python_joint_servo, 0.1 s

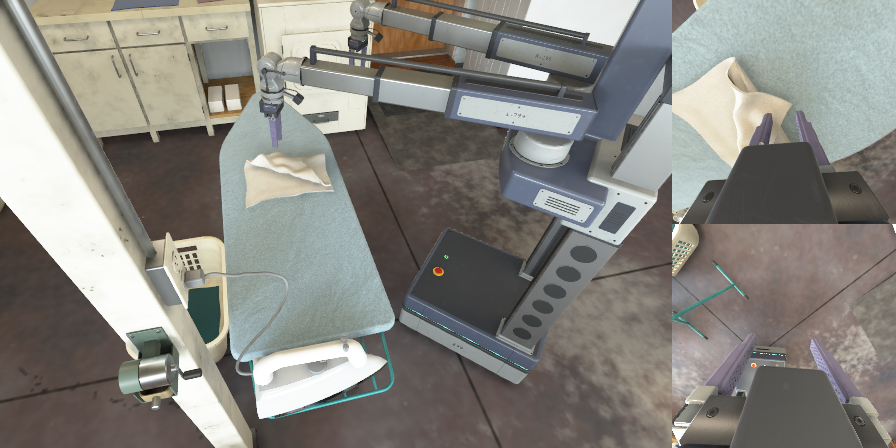R joints 0 180 163 0 -90 0, 794 -170 942, 0 0 -100, 0 -100 0, 80. L joints 15 171 187 -4 -90 7, 778 376 943, -3 6 -100, 37 -93 -7, 34. Torso joints 692. Camera 66 1171 1691, 35 -58 -74, -85 -53 1
right.servo_j([0.000, 0.180, 0.163, 0.000, -1.571, 0.000])
right.gripper.move(0.080)
left.servo_j([0.254, 0.171, 0.187, -0.068, -1.579, 0.129])
left.gripper.move(0.034)
torso.move(0.692)

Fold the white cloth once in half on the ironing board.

left.servo_j([0.254, 0.171, 0.187, -0.067, -1.578, 0.130])
torso.move(0.689)
